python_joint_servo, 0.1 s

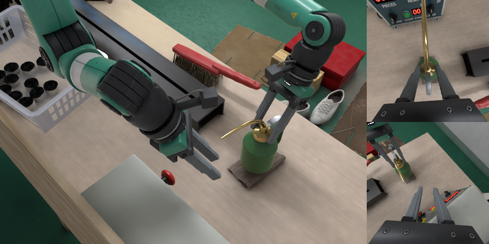R joints 8 26 94 -153 100 -47, 463 -154 227, 35 40 -85, 75 -66 0, 28. L joints -8 42 46 -154 87 -89, 444 32 136, -5 -44 -90, -99 10 0, 39. Torso joints 356. Base. Camera 717 -462 852, -45 42 -79, 69 72 -1
right.servo_j([0.135, 0.450, 1.647, -2.674, 1.743, -0.819])
right.gripper.move(0.028)
left.servo_j([-0.133, 0.727, 0.803, -2.682, 1.522, -1.558])
left.gripper.move(0.039)
torso.move(0.356)
base.move(0.000, 0.000, 0.000)

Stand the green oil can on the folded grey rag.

right.servo_j([0.135, 0.451, 1.645, -2.674, 1.743, -0.820])
left.servo_j([-0.131, 0.731, 0.795, -2.683, 1.518, -1.563])
left.gripper.move(0.025)
